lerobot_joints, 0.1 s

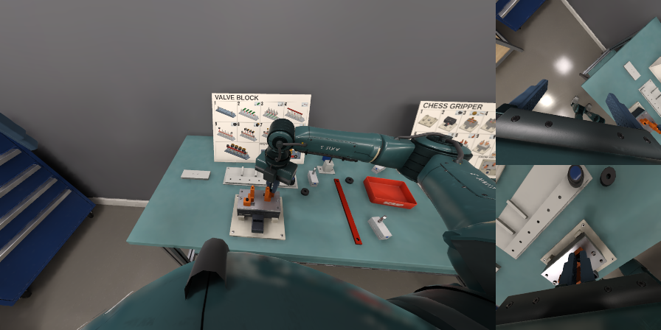R joints 72 41 -81 109 -104 91 -70, 422 -150 959, 0 0 -100, -69 -73 0, 8. L joints -3 118 16 111 -69 81 -133, 403 400 1209, 24 8 -97, 34 -94 0, 110. Torso joints 467. Base. Head -10 45. Camera 109 -14 1397, 70 -12 -71, -17 -98 0
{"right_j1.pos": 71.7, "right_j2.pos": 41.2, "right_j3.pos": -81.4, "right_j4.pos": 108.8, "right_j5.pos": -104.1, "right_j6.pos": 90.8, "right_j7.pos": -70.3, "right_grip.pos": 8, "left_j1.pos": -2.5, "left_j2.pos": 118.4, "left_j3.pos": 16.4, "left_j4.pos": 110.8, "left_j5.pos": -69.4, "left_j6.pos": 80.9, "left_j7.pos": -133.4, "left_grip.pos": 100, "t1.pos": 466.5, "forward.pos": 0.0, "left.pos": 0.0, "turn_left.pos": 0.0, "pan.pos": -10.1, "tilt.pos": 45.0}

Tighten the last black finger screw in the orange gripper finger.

{"right_j1.pos": 70.5, "right_j2.pos": 41.5, "right_j3.pos": -80.2, "right_j4.pos": 109.5, "right_j5.pos": -104.8, "right_j6.pos": 91.6, "right_j7.pos": -40.3, "right_grip.pos": 0, "left_j1.pos": -2.5, "left_j2.pos": 118.4, "left_j3.pos": 16.4, "left_j4.pos": 110.9, "left_j5.pos": -69.5, "left_j6.pos": 80.9, "left_j7.pos": -133.4, "left_grip.pos": 100, "t1.pos": 467.0, "forward.pos": 0.0, "left.pos": 0.0, "turn_left.pos": 0.0, "pan.pos": -10.0, "tilt.pos": 45.0}
